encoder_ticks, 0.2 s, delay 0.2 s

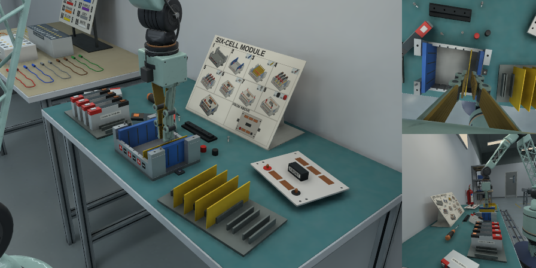R joints 69 21 120 0 39 19, 247 -568 108, 0 -1 -100, -100 -3 0, 13. Torso joints 10. Camera -680 3 668, 71 -53 -46, -60 -80 0
2833,2283,3410,2045,2496,2267,13,10

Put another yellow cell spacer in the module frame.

2893,2237,3422,2048,2533,2184,24,10
